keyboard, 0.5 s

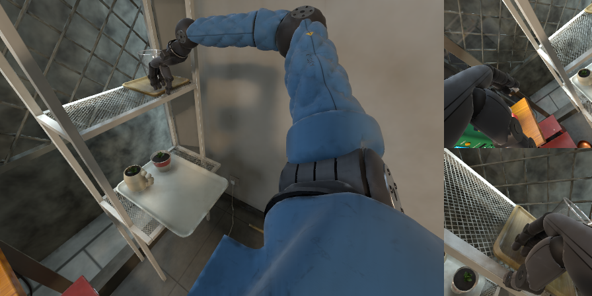R -218 230 641, -15 98 9, -83 -17 53, 36, tips 17 21 124, 26 73 125, 6 73 125, -15 74 121. L -288 30 162, 0 100 0, 85 0 -53, 96, tips 17 13 122, 29 -106 123, 6 -107 125, -18 -107 121. Camera 1395, 0 62 78, 100 0 0

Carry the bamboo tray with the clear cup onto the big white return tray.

R> f8
